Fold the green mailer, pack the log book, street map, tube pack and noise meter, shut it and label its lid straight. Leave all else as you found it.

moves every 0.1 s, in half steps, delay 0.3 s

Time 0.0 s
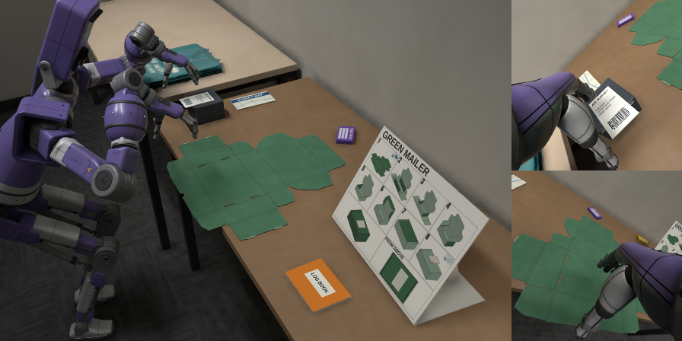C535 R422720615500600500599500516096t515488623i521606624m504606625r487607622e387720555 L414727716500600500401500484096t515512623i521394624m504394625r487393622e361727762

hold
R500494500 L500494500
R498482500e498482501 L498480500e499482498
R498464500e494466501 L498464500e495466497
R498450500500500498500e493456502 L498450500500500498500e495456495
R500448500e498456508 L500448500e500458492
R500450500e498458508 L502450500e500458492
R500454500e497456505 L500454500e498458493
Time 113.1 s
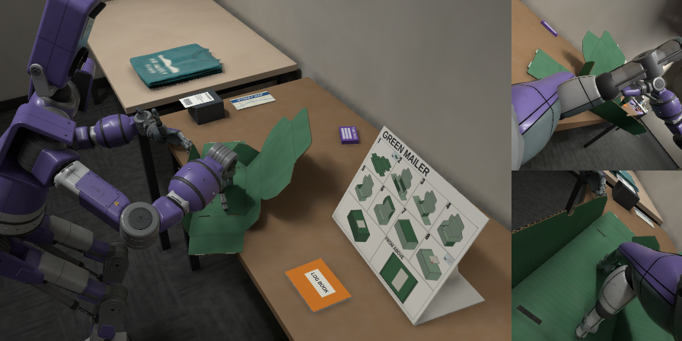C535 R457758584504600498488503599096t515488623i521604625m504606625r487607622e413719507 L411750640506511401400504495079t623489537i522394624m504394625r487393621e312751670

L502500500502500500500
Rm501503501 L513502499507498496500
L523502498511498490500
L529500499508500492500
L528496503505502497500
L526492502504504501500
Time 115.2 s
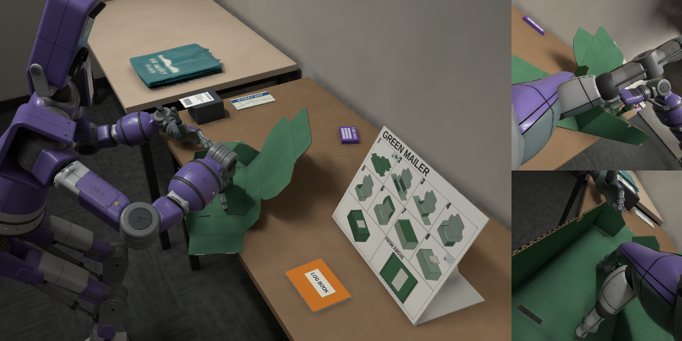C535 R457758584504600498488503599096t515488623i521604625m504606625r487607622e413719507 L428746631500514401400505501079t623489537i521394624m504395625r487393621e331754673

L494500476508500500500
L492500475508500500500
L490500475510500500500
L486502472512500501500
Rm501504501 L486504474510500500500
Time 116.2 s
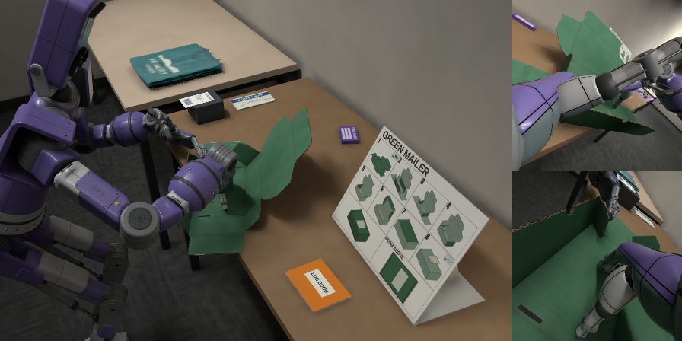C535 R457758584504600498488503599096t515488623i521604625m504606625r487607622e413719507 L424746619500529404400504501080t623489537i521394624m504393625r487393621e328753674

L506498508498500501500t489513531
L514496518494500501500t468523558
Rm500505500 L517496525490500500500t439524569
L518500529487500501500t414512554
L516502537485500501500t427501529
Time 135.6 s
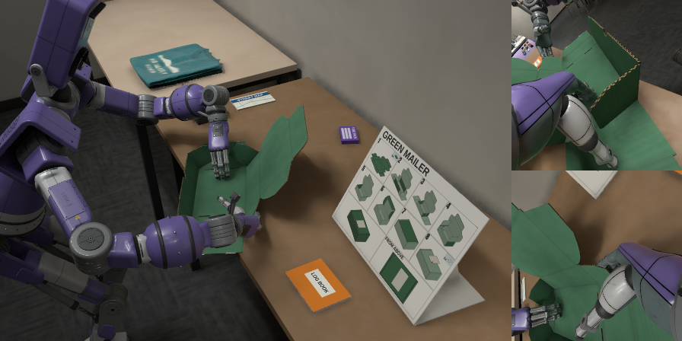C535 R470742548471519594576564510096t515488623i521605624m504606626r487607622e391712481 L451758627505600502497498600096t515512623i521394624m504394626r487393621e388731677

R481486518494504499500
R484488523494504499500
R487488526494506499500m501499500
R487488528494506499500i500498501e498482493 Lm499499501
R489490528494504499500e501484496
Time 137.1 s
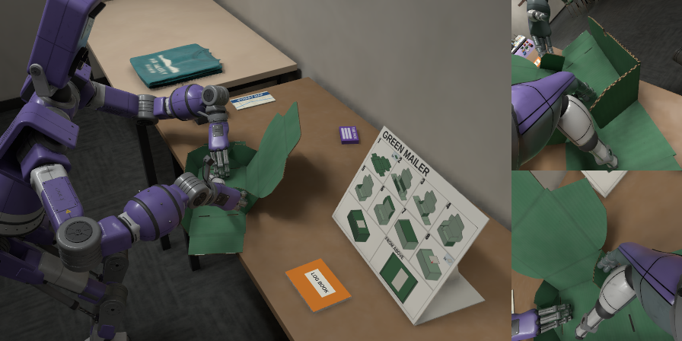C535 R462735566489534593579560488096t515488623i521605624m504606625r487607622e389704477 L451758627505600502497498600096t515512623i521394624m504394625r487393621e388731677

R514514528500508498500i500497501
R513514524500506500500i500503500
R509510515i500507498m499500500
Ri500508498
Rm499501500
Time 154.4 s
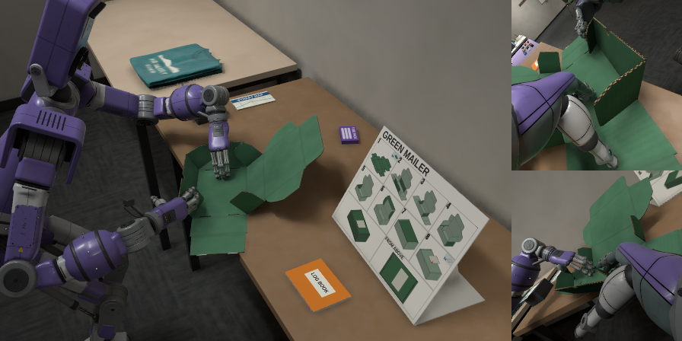C535 R422746572487525596599495515096t515488623i521606624m504606625r487607622e336744495 L452758626505600502497498600096t515512623i521394624m504394625r487393621e388731676

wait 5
Rm501500500 Lm500504501
R502500500
R510500492
R521498482502502500500
R525498475506506499500m499500500
R519496472509508496500
R514500468510510494500
R511504466512512493500 Lm501504501
R504512460513510491500
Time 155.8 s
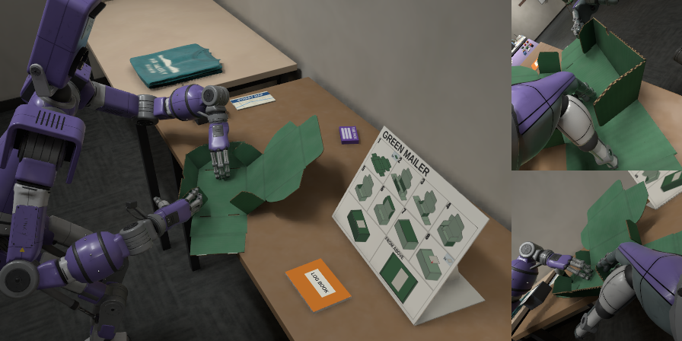C535 R425745569488523597599495513096t515488623i521606624m505607625r487607622e337744495 L452758626505600502497498600096t515512623i521394624m504394625r487393621e388731676

R497514454513508491500
R487512437513504497500
R476510424514498503500
R468514420513494507500 Lm501504502
R466518422514494510500
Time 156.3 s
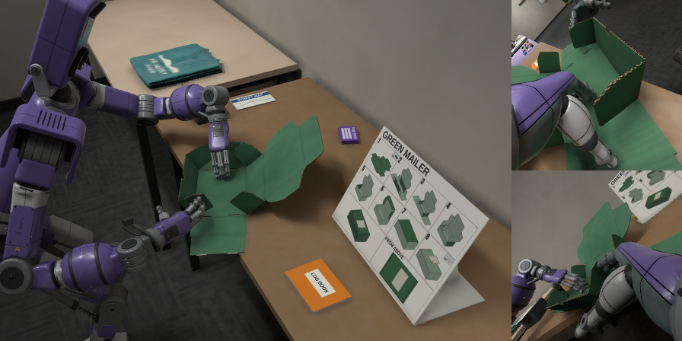C535 R427746559498514599599487503096t515488623i521606624m504607625r487607622e331748503 L452758626505600502497498600096t515512623i521394624m504393625r487393621e388731676

R463530423516494510500
R464542429516492510500
R475560444516492510500
R492574465516492510500
R503580480514492510500
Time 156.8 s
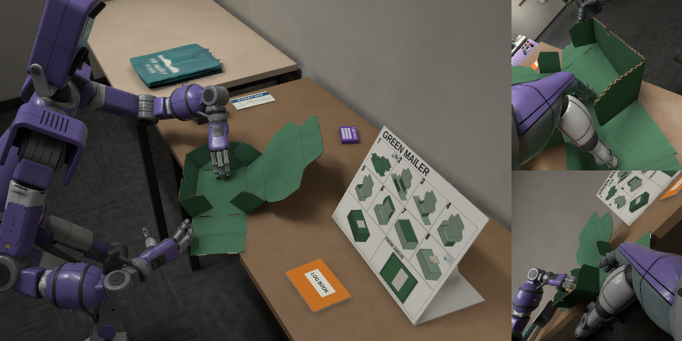C535 R420749540496503600600491504096t515488623i521606624m504607625r487607622e325746503 L452758626505600502497498600096t515512623i521394624m504393625r487393621e388731676

R511574488510494509500
R542550496505496505500
R578524501
R595500501
R589486499
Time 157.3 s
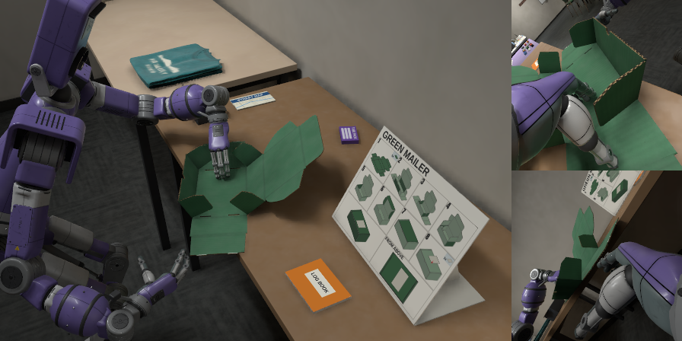C535 R416768529490487599599499510096t515488623i521606624m504607625r487607622e333750504 L452758626505600502497498600096t515512623i521394624m504394625r487393621e388731676

R556486499
R518494500 Lm500505501
hold
hold
hold
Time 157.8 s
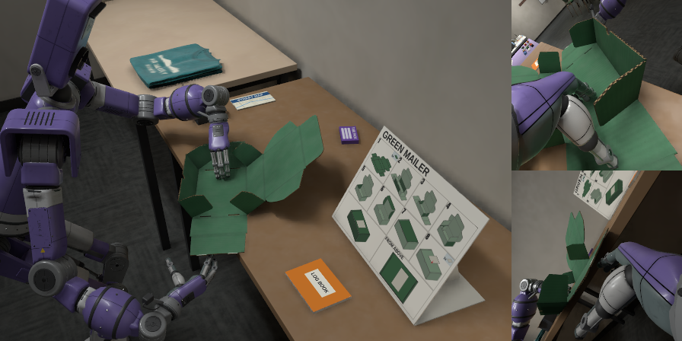C535 R435768529489486598599500511096t515488623i521606624m504607625r487607622e352752503 L452758626505600502497498600096t515512623i521394624m504393625r487393621e388731676

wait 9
Lm501504502
hold
hold
R508492500
R515484499
R513470499498500500500e498490485
R504458499
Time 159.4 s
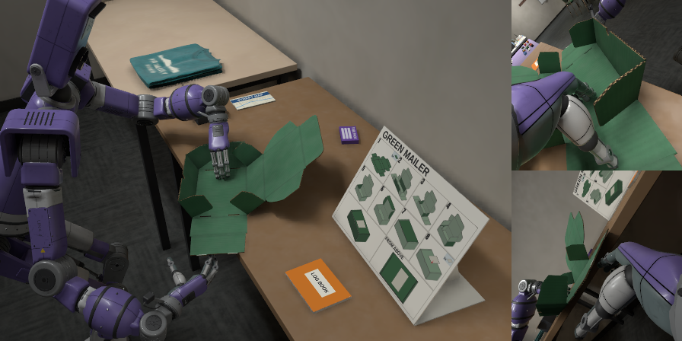C535 R435768529489486598599500511096t515488623i521606624m504607625r487607622e352752503 L452758626505600502497498600096t515512623i521394624m504394625r487393621e388731676

R500454498496500499500
R500452500496500499500
R501452506494500499500 Lm500504501
R499454512
R500454516496500499500
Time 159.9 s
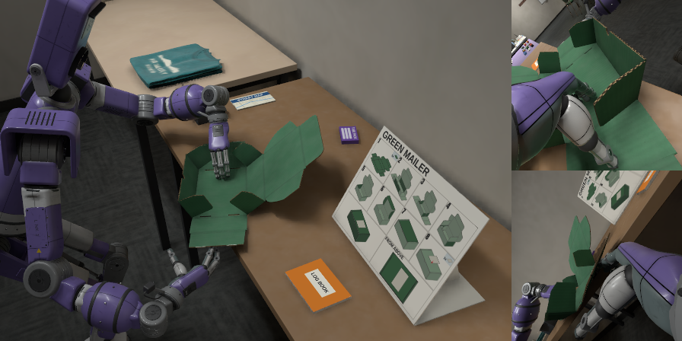C535 R437760529489488599599500511096t515488623i521606624m504607625r487607622e351750500 L452758626505600502497498600096t515512623i521394624m504394625r487393621e388731676

R500454518496500501500
R501458523496500499500i502499500
R501460529496500499500
R500462533496500499500
R500464535496500499500
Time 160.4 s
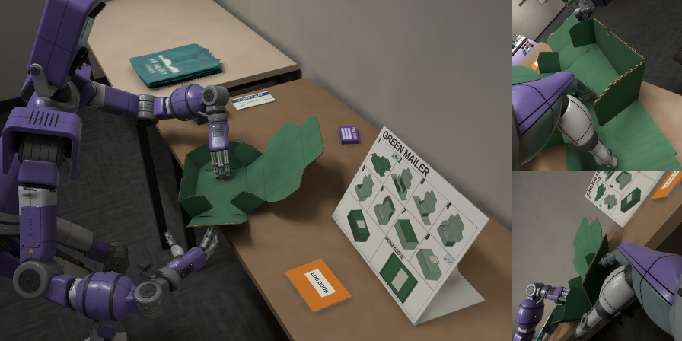C535 R437747532489493599599501511096t515488623i520606624m504607625r487607622e346747496 L452758626505600502497498600096t515512623i521394624m504394625r487393621e388731676

R499470537496500499500
R499474539496500499500e497492489
R498476541494500499500i501499500
R499478539494500499500i500497501
R500482535492500498500i500495502
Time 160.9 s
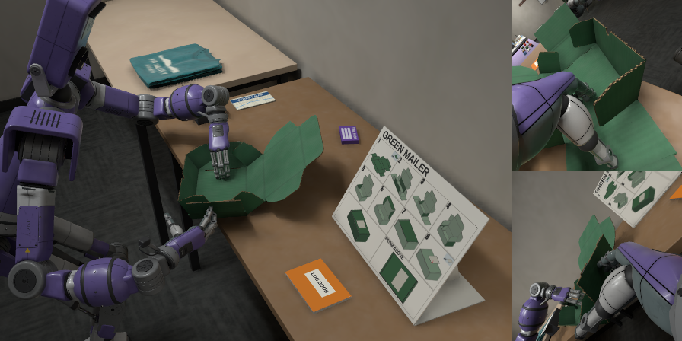C535 R437738541489497599599500511096t515488623i522606624m504607625r487607622e344745494 L452758626505600502497498600096t515512623i521394624m504394625r487393621e388731676

R501484529486500499500i500493502
R501486529484500498500i499493502
R501488529484500498500i499494501 Lm501504502
R501490529482500498500i499495501
R502492527480500499500i500495501
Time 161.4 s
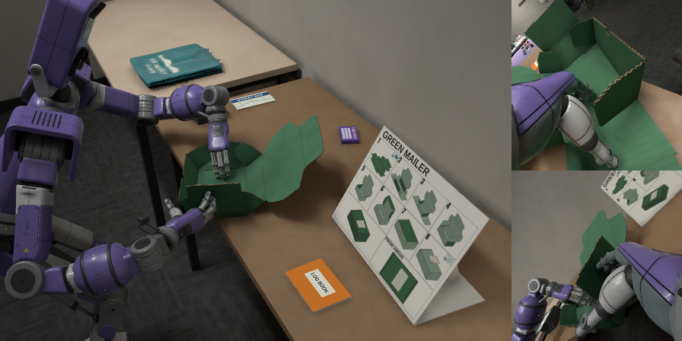C535 R437733550489505599599500511096t515488623i522603625m504607625r487607622e344742491 L451758626505600502497498600096t515512623i521394624m504394625r487393621e388731676

R502494527480500499500i500495502
R502494527482500498500i500495502
R501492531480500497500i500499500
R500494533480500497500i500501499
R501496523486500499500i500504498
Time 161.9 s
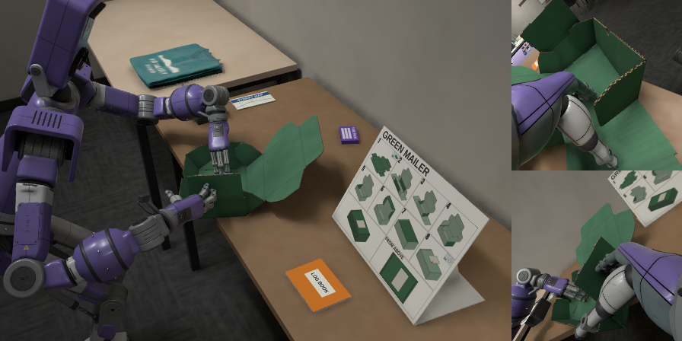C535 R437731557489523597599500511096t515488623i521595627m504607625r487607622e348735483 L452758626505600502497498600096t515512623i521394624m504394626r487393621e388731676

Ri500507498
R500500502i501510497 Lm500504501
Ri501512496
Ri501513496
Ri501512496
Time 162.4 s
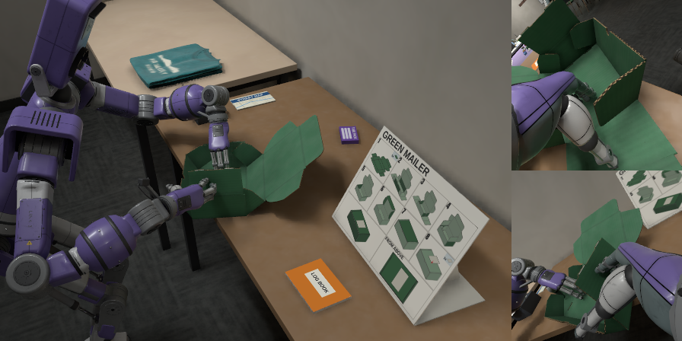C535 R437731563490534594599500511096t515488623i520594627m504607625r487607622e354728477 L452758626505600502497498600096t515512623i521394624m504394626r487393621e388731676

Ri501508497
Ri500503499
Ri500501500
Rm501500500
Ri500499500
hold
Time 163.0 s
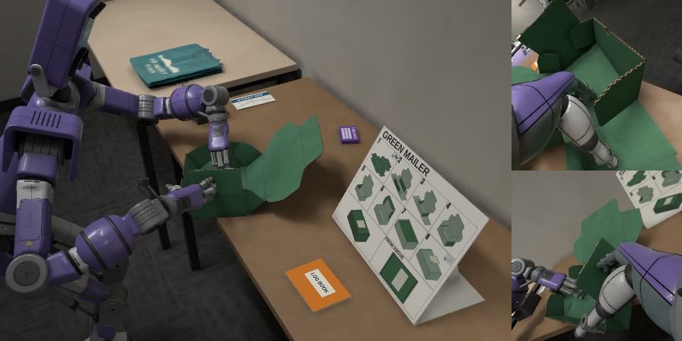C535 R437730563490534594599500510096t515488623i521606624m504606625r487607622e353728478 L451758626505600502497498600096t515512623i521394624m504394625r487393621e388731676

hold
Ri500501500
hold
Lm501503501
Rm500500501
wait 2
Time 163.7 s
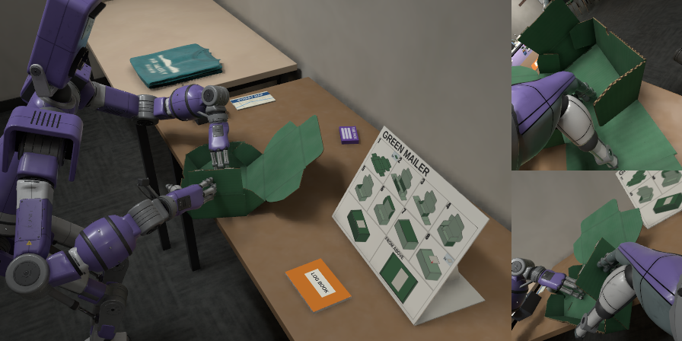C535 R437731563490534594599500510096t515488623i521606624m504606625r487607622e353728478 L451758626505600502497498600096t515512623i521394624m504394625r487393621e388731676

hold
hold
hold
Rm500500499
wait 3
Lm500504502
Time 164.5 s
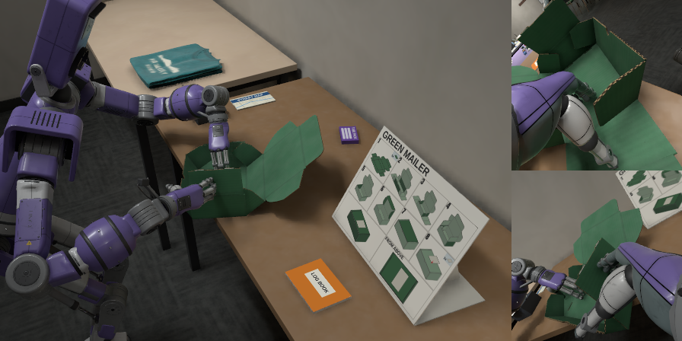C535 R437731563490534594599500510096t515488623i521606624m504606625r487607622e353728478 L452758626505600502497498600096t515512623i521394624m504393625r487393621e388731676

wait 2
R501500502500498500500 L499512504
R503500505 L498512508 B500500497
R504502509500498500500 L495512513505498503500 B500500495
R505502514500496500500m500500501 L494512517505496503500 B500500492
R506500518500494500500 L493512521506494501500 B500500490
R505500522500494500500 L491512527506494501500 B500500487
R506500526500494500500 L490512531507494504500 B500500485
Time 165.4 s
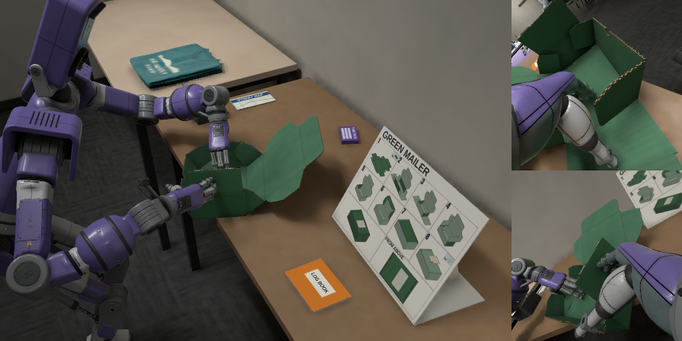C535 R437731563490534594599500511096t515488623i521606624m504606625r487607622e354728477 L452758626505600502497498600096t515512623i521394624m504393626r487393621e388731677

R507502529500494500500 L487512534507494504500 B500500482
R509502531500492500500 L487512536505492503500m501505501 B500500481
R508500533500492500500 L487512538505490503500m501505501 B500500480
R510500535500492500500 L486512542506490501500 B500500478
R510500535500490500500m500500499 L485512544506492501500 B500500476
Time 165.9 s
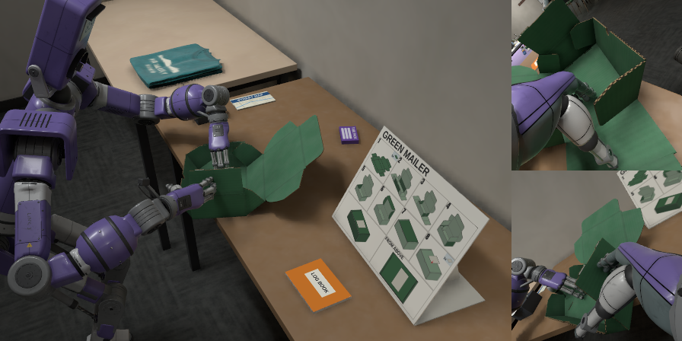C535 R437730563490534594599500511096t515488623i521606624m504606626r487607622e354729477 L452758627505600503497498600096t515512623i521394624m504393625r487393621e389731678

R509500537500490500500 L485510546505492503500 B500500476
R509500539500490500500 L485510546505490503500 B500500476
R509500539500490500500 L482510547505490503500 B500500476
R509500539500490500500 L483512545505490503500 B500500476
R509500537500490500500 L485510546506490501500 B500500476
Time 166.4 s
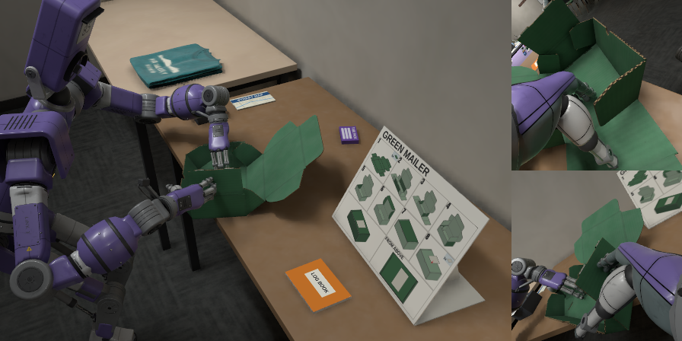C535 R437730563490534594599500511096t515488623i521606624m504607625r487607622e354733478 L452758626505600502497498600096t515512623i521394624m504394625r487393621e390731680

R510502535500492502500m501500501 L485510544506490501500 B500500477
R508502533500492500500 L486510540505492503500 B500500479
R508500533500492500500 L487512538505492503500 B500500480
R509500531500492500500 L487512536505492503500m500504501 B500500481
R508500527500494500500 L488510532505494503500 B500500483
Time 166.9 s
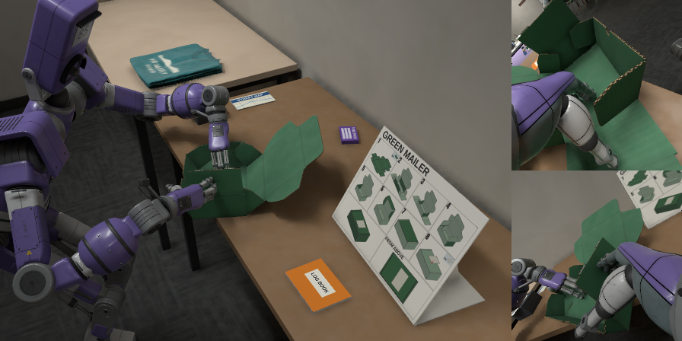C535 R437730563489534594599500511096t515488623i521606624m504607625r487607622e354737481 L452758626505600503497498600096t515512623i521394624m504394625r487393621e390730682

R506502524500494500500 L491510529506494501500m500504502 B500500485
R505502520500494500500 L492510525m500504502 B500500487
R504500516 L493510521505496503500 B500500490
R503500511500498500500m499499500 L494512515505496503500 B500500492
R502500509 L495512511m500503501 B500500495
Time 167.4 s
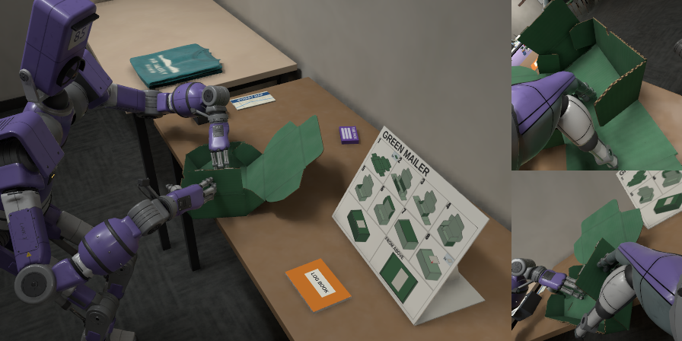C535 R437731563490534594599500511096t515488623i521606624m505607626r487607622e354739483 L452758626505600502497498600096t515512623i521394624m504394625r487393621e391729684

R501502504500498502500
R501500502 Lm500502501
Rm500499500
hold
hold
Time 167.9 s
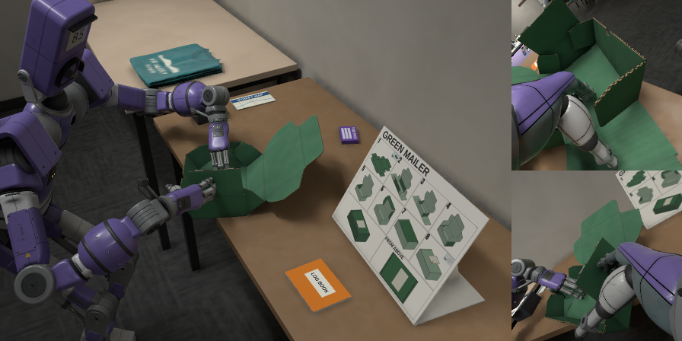C535 R437730562490534594599500510096t515488623i521606624m504607625r487607622e353740483 L452758626505600502497498600096t515512623i521394624m504395625r487393621e391728684

L502500500500500500500
hold
Lm500501501
L498502500m500499500
Lm500498500
hold
